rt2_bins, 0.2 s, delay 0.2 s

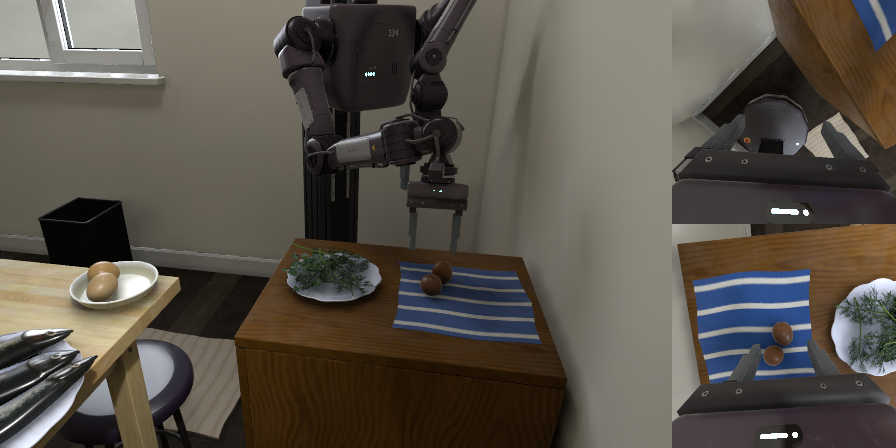R 612 -248 788, 19 -19 -96, -70 -71 0, 66. L 372 -47 816, 0 0 -100, 0 -100 0, 110. Camera 1173 -858 1192, -75 52 -41, 56 83 0

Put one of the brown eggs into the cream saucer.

0 132 125 110 129 130 131 101 128 128 128 128 128 128 0
